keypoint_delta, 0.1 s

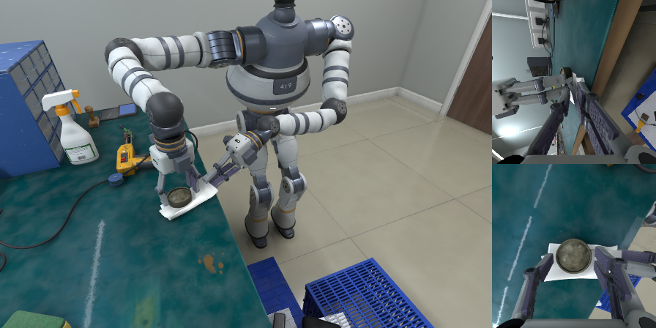R -185 446 502, -9 99 8, 72 1 69, 70. L -113 458 560, -72 34 -61, 26 94 22, 13. Camera 480, -2 59 81, 100 4 0

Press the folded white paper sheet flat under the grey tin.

R503484494504501496512503487 L499501499502505502500497500
